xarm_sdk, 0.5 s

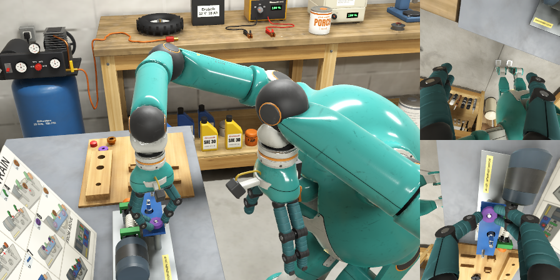R 516 2 94, 1 1 -100, 100 -4 1, 18, tips 0 -21 145, 12 15 146, -12 14 146. L 395 266 228, 0 0 -100, 0 -100 0, 126, tips 0 75 145, 12 -74 147, -12 -74 147. Base. Camera 716 741 742, -35 -79 -51, -91 41 -1
right.set_servo_cartesian([516.2, 1.9, 93.6, 179.5, -0.4, 87.5])
right.set_gripper_position(124)
right.move_thumb(0.0, -21.1, 144.6)
right.move_index(11.5, 14.6, 146.1)
right.move_middle(-11.5, 14.4, 145.9)
left.set_servo_cartesian([394.7, 266.4, 228.0, 180.0, 0.0, 0.0])
left.set_gripper_position(850)
left.move_thumb(0.0, 75.1, 145.4)
left.move_index(11.5, -74.1, 146.5)
left.move_middle(-11.5, -74.1, 146.5)
base.move(0.0, 0.0, 0.0)

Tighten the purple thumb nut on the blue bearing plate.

right.set_servo_cartesian([514.8, 1.8, 93.4, 179.8, -0.1, 18.9])
right.set_gripper_position(23)
right.move_thumb(0.0, -7.2, 139.6)
right.move_index(11.5, 1.4, 141.1)
right.move_middle(-11.5, 3.2, 141.9)
left.set_servo_cartesian([394.3, 266.3, 228.0, 180.0, 0.0, 0.1])
base.move(-0.1, 0.0, 0.0)
